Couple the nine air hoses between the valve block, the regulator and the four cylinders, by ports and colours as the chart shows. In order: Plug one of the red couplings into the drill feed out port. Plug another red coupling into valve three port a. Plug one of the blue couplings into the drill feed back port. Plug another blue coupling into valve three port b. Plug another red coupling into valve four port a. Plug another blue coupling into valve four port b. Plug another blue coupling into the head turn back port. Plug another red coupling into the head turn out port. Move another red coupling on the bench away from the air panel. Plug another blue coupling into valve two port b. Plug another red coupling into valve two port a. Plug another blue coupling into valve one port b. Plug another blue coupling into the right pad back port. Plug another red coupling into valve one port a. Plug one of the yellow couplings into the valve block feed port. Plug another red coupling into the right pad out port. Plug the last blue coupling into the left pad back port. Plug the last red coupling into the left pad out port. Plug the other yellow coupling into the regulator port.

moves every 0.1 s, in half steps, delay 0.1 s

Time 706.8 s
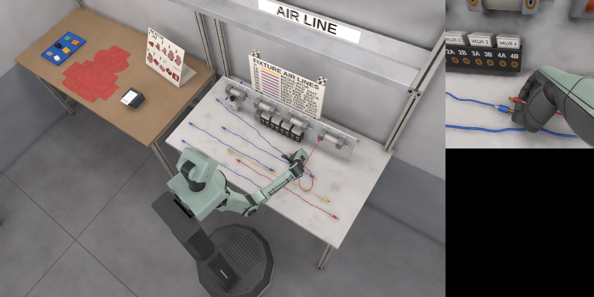C559 R534980504466585541577500564001t523540628i525568631m508553582r486549573e460942413

Rt500504499m500501497
Rr500501498
Rr500501498
Rm500500499
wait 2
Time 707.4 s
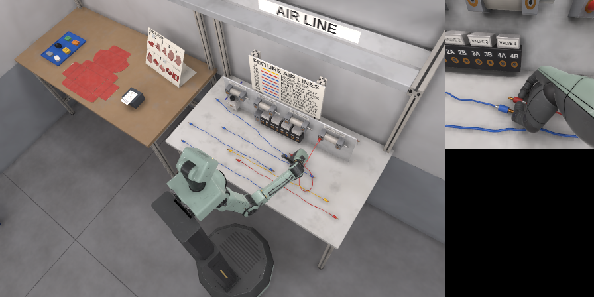C559 R534980504466585541577500564001t523541628i525568630m508554578r486551569e460942413

hold
R500498500t500506498i501494497
R500492500t500509496i501490495
R500484502i501491496m500500499r500501499
R498480502t501505498i501494498m500500498r500501498
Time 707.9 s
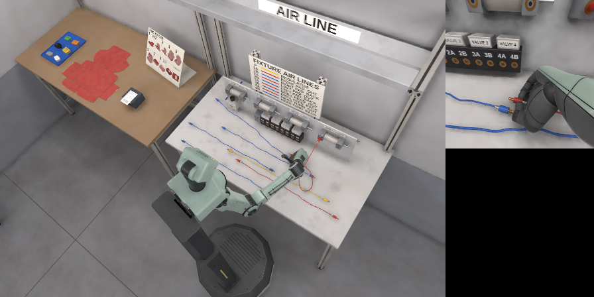C559 R534979504466585541577500564000t522541628i525567630m508554578r486551569e460942413

R500478500i501496498
R500480500
R500488500
R500496500
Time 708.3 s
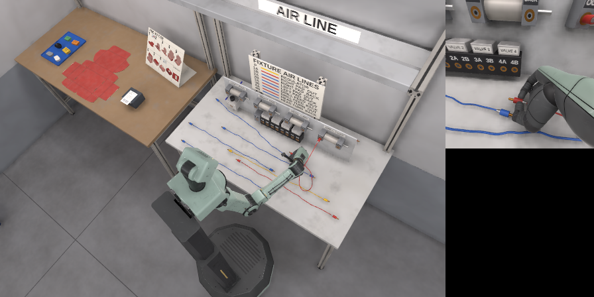C559 R533975504466585541577500564001t522541628i525568631m508554576r486552568e460942413

hold
hold
R498496500500504502500
R494490501500510502500
R487488504500518502500
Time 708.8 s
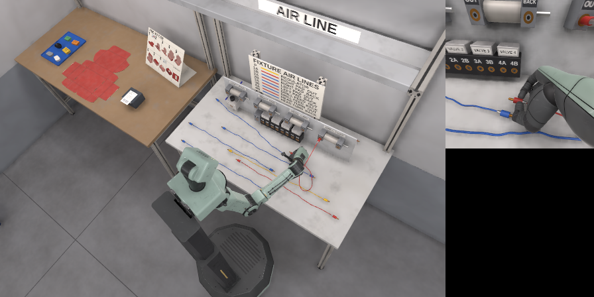C559 R533974504467584543579500561001t522541628i525568631m508554576r486552568e459942413

R483484505501522504500
R481482505501526504500i501495497
R479482508501530504500t501506498i501494497
R477484510501532504500t501507497i501493496
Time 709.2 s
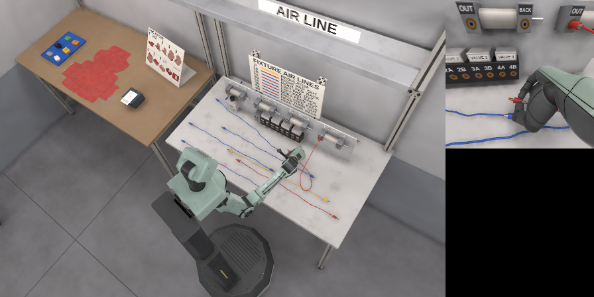C559 R529970506474583549590503543000t522541628i525568631m508554576r486552568e452945411

R476488512501532504500t501508497i501492496
R476494516501530504500t502509496i502491495
R475496519501530504500t502510495i502490495
R473496519501532504500
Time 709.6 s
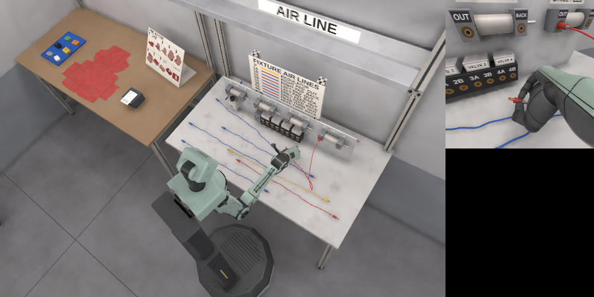C559 R524968509484582555598505520000t522541628i525567630m508554576r486552568e446946410

R471500521501532506500
R472498523501532506500
R472498525501532504500
R472498527501530504500
